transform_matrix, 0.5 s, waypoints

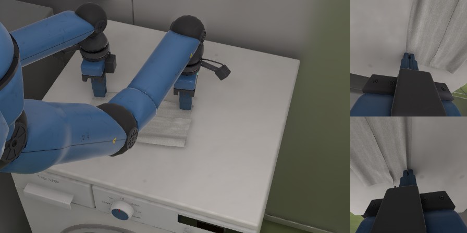R 647 -305 864, 1 0 -100, 99 17 1, 2. L 622 -85 864, 0 0 -100, -99 -17 0, 4. Camera -246 -562 1820, 65 21 -73, 31 -95 1
right matrix: -0.169 0.986 0.006 0.647 0.986 0.169 -0.001 -0.305 -0.002 0.006 -1.000 0.864; gripper: 0.002
left matrix: 0.169 -0.986 0.004 0.622 -0.986 -0.169 0.001 -0.085 0.000 -0.004 -1.000 0.864; gripper: 0.004

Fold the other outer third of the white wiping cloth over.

right matrix: -0.168 0.986 0.002 0.645 0.986 0.168 0.000 -0.306 -0.001 0.001 -1.000 0.864; gripper: 0.004
left matrix: 0.170 -0.985 0.000 0.620 -0.985 -0.170 0.001 -0.085 -0.001 0.000 -1.000 0.865
